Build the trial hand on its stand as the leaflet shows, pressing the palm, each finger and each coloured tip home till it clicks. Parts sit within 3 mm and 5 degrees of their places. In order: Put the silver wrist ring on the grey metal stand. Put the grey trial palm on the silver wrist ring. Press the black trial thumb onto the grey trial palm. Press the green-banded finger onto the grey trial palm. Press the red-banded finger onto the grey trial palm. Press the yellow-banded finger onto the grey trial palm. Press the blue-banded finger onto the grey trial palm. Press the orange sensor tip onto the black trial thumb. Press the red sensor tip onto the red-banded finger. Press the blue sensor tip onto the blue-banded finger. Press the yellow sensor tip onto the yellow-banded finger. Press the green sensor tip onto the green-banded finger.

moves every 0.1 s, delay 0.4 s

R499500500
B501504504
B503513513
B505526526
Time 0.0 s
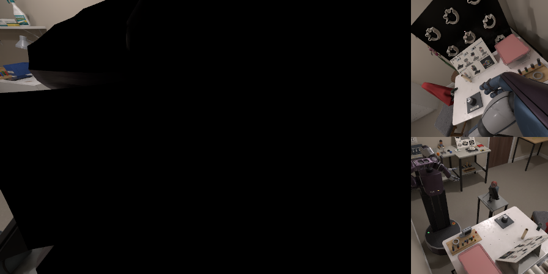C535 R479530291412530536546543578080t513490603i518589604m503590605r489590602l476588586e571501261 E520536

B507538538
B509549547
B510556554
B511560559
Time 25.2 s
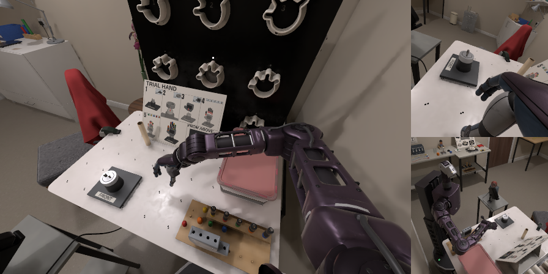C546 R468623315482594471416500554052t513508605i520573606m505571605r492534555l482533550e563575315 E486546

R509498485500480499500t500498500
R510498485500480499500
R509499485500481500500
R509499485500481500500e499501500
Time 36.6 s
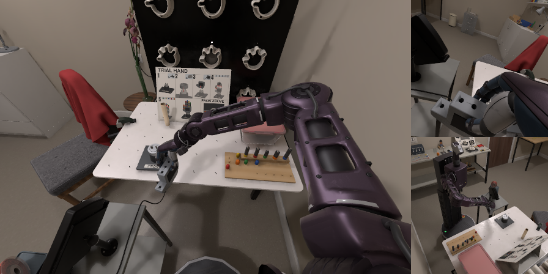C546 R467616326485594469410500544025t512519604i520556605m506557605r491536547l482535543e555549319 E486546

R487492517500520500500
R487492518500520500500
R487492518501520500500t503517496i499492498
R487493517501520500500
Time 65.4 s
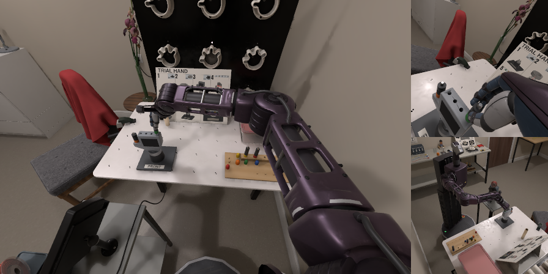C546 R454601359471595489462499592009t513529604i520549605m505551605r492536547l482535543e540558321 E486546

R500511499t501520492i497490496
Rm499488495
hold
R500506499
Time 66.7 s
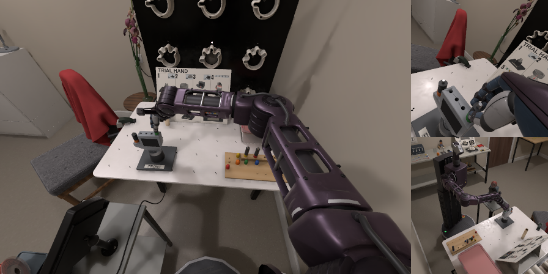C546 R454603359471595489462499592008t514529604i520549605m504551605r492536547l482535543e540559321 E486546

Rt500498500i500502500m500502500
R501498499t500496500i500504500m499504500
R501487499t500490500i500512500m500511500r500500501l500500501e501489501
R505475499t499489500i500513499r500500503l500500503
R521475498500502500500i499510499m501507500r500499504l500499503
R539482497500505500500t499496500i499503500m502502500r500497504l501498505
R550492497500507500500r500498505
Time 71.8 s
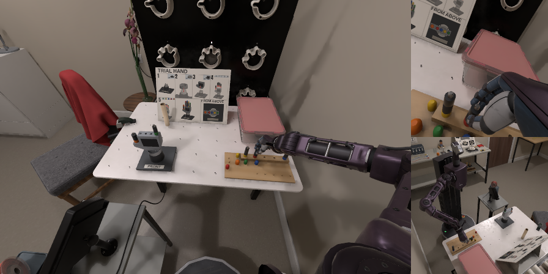C546 R560636359467594507521500598013t513523605i520549606m506549606r492534555l482533549e606565284 E486546

Ri499494498m499494497
R499492499t501513497i499493498m500492497r500500498l501501498
R499478499t501514496i499492497r500500498l500500498
R499464500r500500498
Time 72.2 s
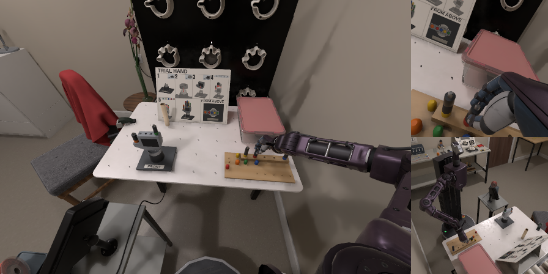C546 R560636359467594507521500598011t513525604i520549605m505549605r492534554l482533549e606565284 E486546

R496454500r500500498l500500498
R488451500500498500500i498494498r500500498
R475455500500496500500r500500498l500501498
R464461500499494500500
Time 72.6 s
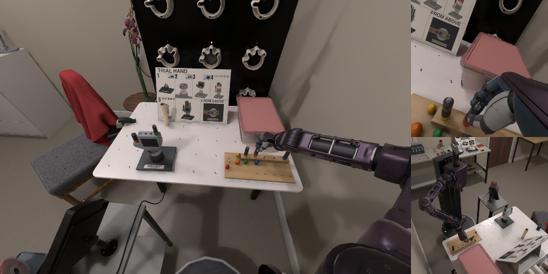C546 R560628359467594508522500598010t513525604i520548605m505549606r492534551l482534546e608562282 E486546

R457465501499493500500
R453468501500493500500i499493497r500501499l500501499e486492523
R452471501500493500500e483490526
R451473501500493500500e480491526
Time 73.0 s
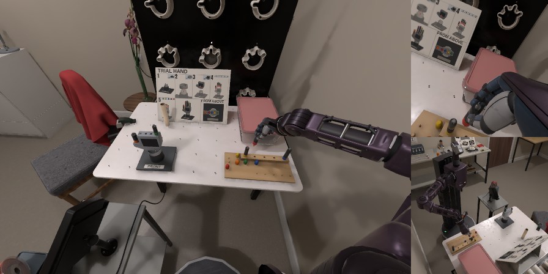C546 R552609360466594506517500599011t513525604i520548605m506549606r492534549l482534544e607559284 E486546

R451475501500493500500e478492526
R450476501500493501500m499492496r499501499e474492527
R449477501500492501500e472489526
R449479500500492500500
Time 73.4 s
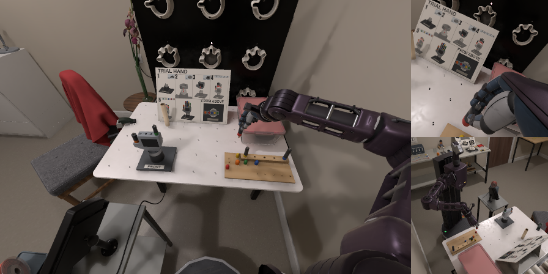C546 R532597360466594502507500600010t513525604i520548605m506549606r492534548l482535543e600555294 E486546

R449480500501493500500
R448481500501493500500
R448483501500493500500
R447484501500493500500
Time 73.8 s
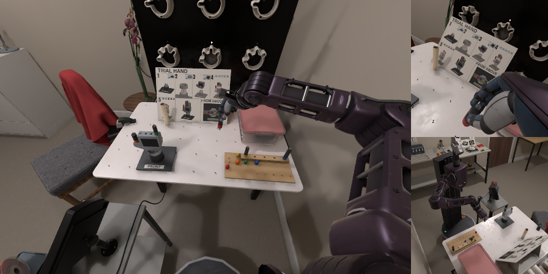C546 R512587360466594498496500600010t513525604i520548605m505548605r491535547l482535543e588551305 E486546

R446486500500493500500e458491517
R447488500501493501500e457490514
R447490500501493501500
R446493500501493500500
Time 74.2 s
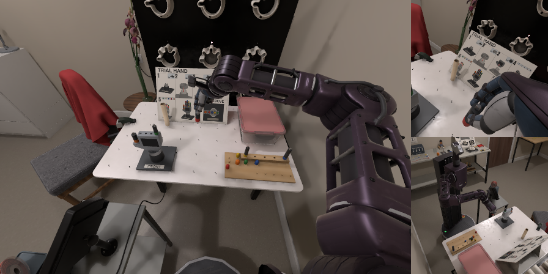C546 R493581360466594495487501599010t513525604i520548605m505548605r491535547l482535543e576548312 E486546

R444496500500493500500
R445501500500493500500
R446508500501493501500
R451518500501493501500e454509499
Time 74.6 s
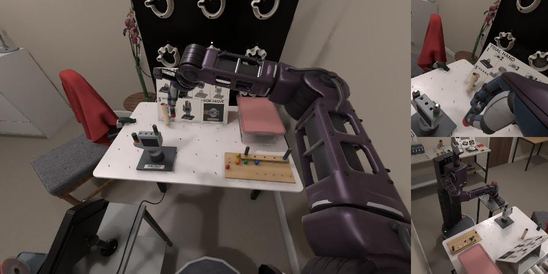C546 R471577360467594492476500597010t513525604i520548605m505548605r491535547l482535543e557545318 E486546

R457529500501494500500
R469534500501496500500
R482536500
R493527500501499501500
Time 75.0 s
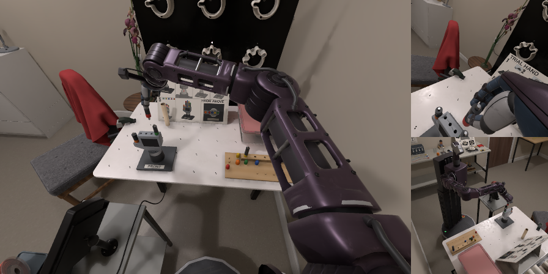C546 R446580360468594487465501594010t513525604i520548605m505548605r491535547l482535543e532547320 E486546

R499514499
hold
R500500499
hold
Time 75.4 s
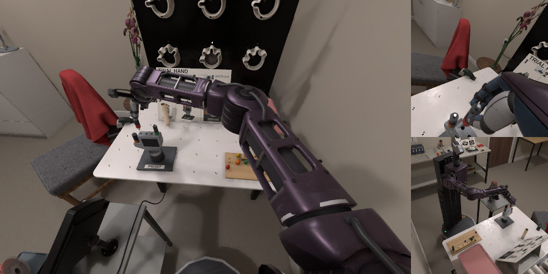C546 R437592360469594486461501592010t513525604i520548605m505548605r491535547l482535543e524553318 E486546

hold
R499501498500500498500
R499502498500500497500
R499503498
R500504499501500499500
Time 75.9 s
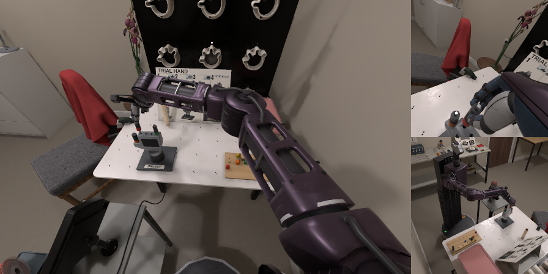C546 R437594360468594487461500592010t513525604i520548605m505548605r491535547l482535543e523555319 E486546

R500505499
R500505499
hold
hold
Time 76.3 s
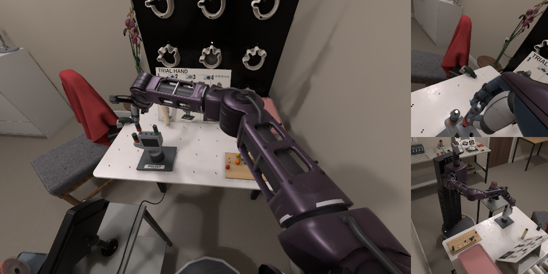C546 R437596360471595487461501592010t513525604i520548605m505548605r491535547l482535543e522555318 E486546

hold
hold
hold
R500499498
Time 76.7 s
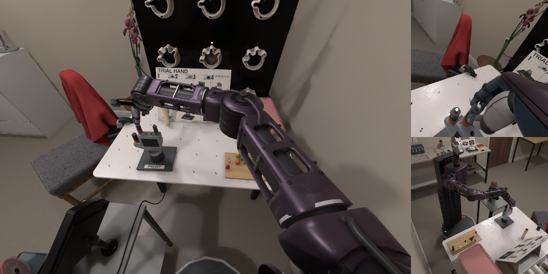C546 R437597360471595487461500592010t513525604i520548605m505548605r491535547l482535543e522556318 E486546

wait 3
R500504499t502521492i498490496m500489494r500501500
R500508498t502523491
R500509498i497489496m499488494
R499508499
R500509499
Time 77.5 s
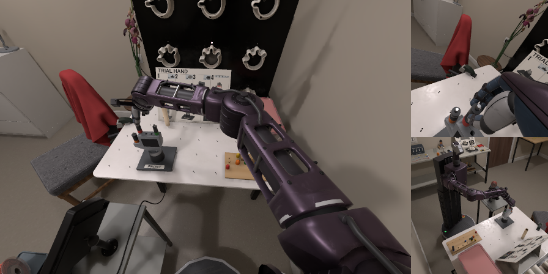C546 R437597360471595487461500592010t513525604i520548605m505548605r491535547l482535543e522556318 E486546

R500511499m500486493
Ri498488495
hold
R500505499
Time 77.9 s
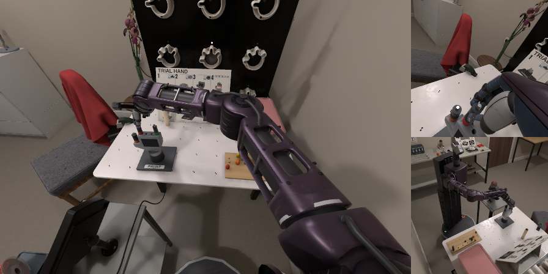C546 R437600360470595488461499592009t513526604i520548605m504549605r491536547l482535543e522558319 E486546

R500501498
R500499498
R500496499
hold
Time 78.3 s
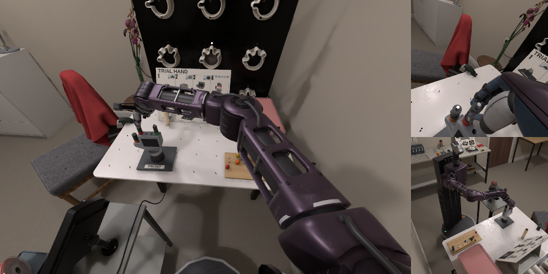C546 R437600361470595488461499592010t514526604i520548605m506549606r491536547l482535543e522558319 E486546

hold
R500498498t501517494i498491496m498490495
Rt500506499i499497499m499496499
R500500498t500499500i500501500m500501500
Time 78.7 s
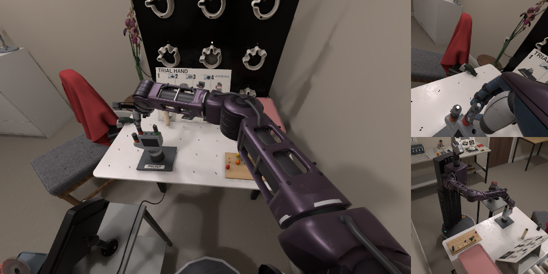C546 R437600360471595487461500592010t513526604i520548605m506549606r491536547l482535543e523558318 E486546

R501498499t500497500i500503500m501503500
R502486499t500495500i500505500m501505500e501490501
R506474499500501500500t500488500i500513499m500515499r500500501l500498502e507482501
R523474498500503500500t500492500i500513499m500512499r500498505l500499502
R542483497499505500500t500496500i500508500m499507499r500499504l500498505
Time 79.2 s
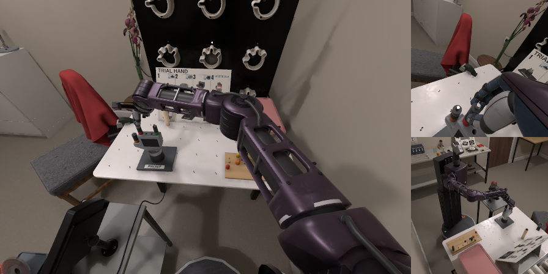C546 R437599360471595488461500592014t513524604i520551606m506551606r491536547l482535543e523558318 E486546

R554493498499506500500r500497504l500499502
R558502498500506500500r500498503l501498503
R557508497500506500500i500499500r500499503l501499502e553501498
R555510496500507500500
